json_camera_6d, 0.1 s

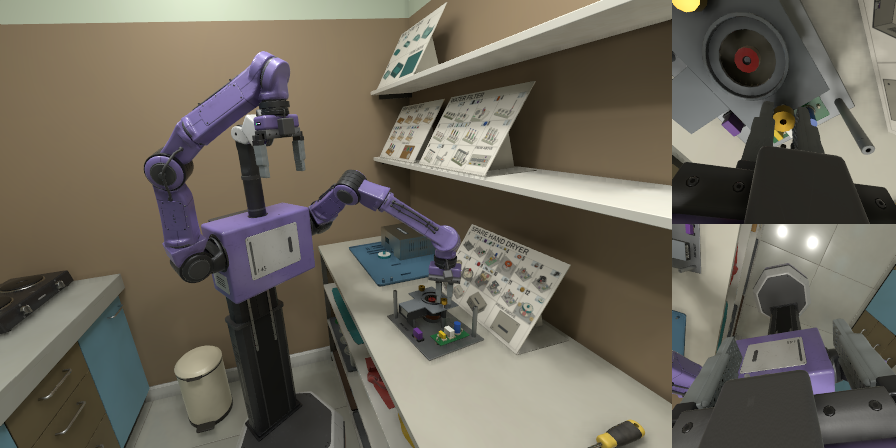R -128 -133 737, 9 95 30, -71 27 -65, 94. L 357 246 1002, 9 95 30, 91 5 -42, 22. Base. Camera 682, -8 -95 -30
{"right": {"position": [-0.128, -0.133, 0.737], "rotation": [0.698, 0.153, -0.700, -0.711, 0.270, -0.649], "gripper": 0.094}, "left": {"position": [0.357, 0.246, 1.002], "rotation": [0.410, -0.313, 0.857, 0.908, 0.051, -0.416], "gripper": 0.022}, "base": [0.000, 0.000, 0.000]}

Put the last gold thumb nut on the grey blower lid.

{"right": {"position": [-0.126, -0.132, 0.736], "rotation": [0.698, 0.153, -0.700, -0.710, 0.271, -0.649], "gripper": 0.094}, "left": {"position": [0.358, 0.253, 1.005], "rotation": [0.410, -0.312, 0.857, 0.908, 0.051, -0.416], "gripper": 0.016}, "base": [0.000, 0.000, 0.000]}
